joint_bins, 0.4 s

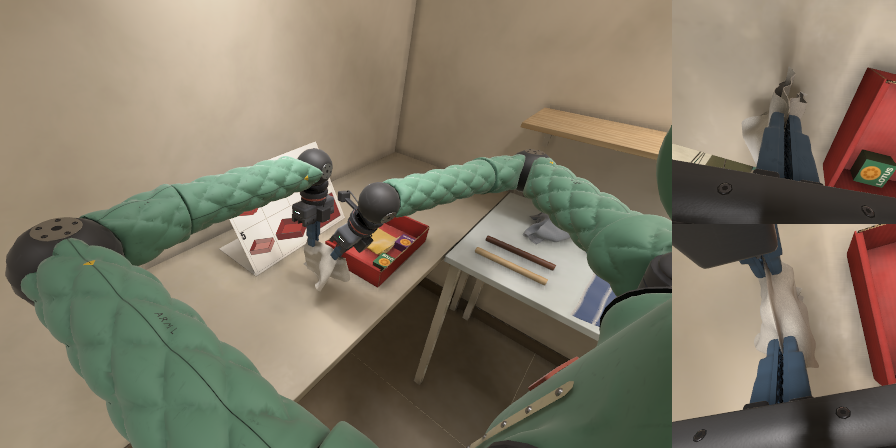R joints 82 46 -85 131 61 -80 74, 651 -74 153, 42 19 -89, 23 -97 -9, 2. L joints 95 21 -97 98 -83 90 89, 732 -55 151, -8 8 -99, 22 -97 -9, 3. Torso joints 624. Base. Camera 150 325 701, 64 -50 -58, -60 -80 3

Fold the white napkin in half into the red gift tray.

123 147 129 124 132 150 112 4 127 108 124 106 129 135 126 6 128 128 128 128
